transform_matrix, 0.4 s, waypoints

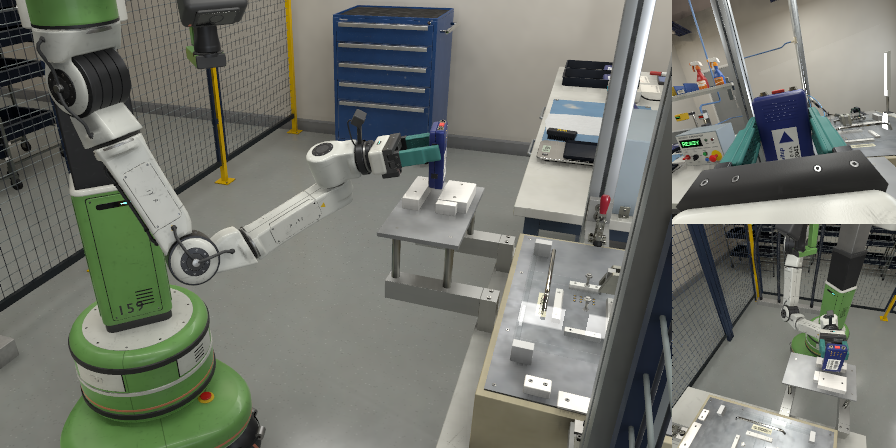R 547 589 118, 60 76 24, 79 -61 -2, 66. Camera 1475 0 515, -82 34 -46, 39 92 -2
matrix: -0.134 0.790 0.599 0.547 -0.197 -0.613 0.765 0.589 0.971 -0.016 0.238 0.118; gripper: 0.066

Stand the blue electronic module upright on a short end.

matrix: -0.155 0.710 0.687 0.538 -0.148 -0.704 0.694 0.591 0.977 0.006 0.214 0.111; gripper: 0.056
